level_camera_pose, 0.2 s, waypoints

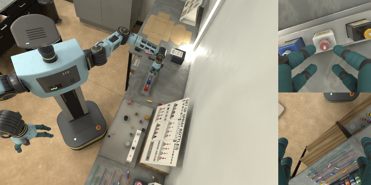R -369 799 190, 0 100 0, 85 0 52, 112, tips 19 -66 131, 19 66 131, -19 66 131, -19 -66 131. L 274 1096 853, 0 100 0, 58 0 81, 26, tips 19 21 131, 19 -21 131, -19 -21 131, -19 21 131. Base. Camera 1198, 11 86 50, 99 -13 0
R408700297500600500585500552112t500500500i500500500m500500500r500500500 L569774463500600500558500581026t500500500i500500500m500500500r500500500 B500500500

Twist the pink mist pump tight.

L569775463500600500558500581016t500495500i500505500m500504500r500495500
